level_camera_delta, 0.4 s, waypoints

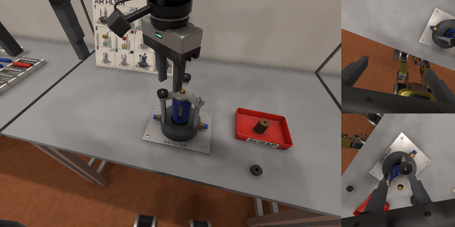R -2 208 273, 0 100 0, -66 0 75, 42. L -204 112 233, 0 100 0, 100 0 -9, 110. Base. Head 5 50. Camera 426, 0 77 64, 100 0 0

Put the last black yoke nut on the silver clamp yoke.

R541502484500446500500 L500500500 B500500500 E500499
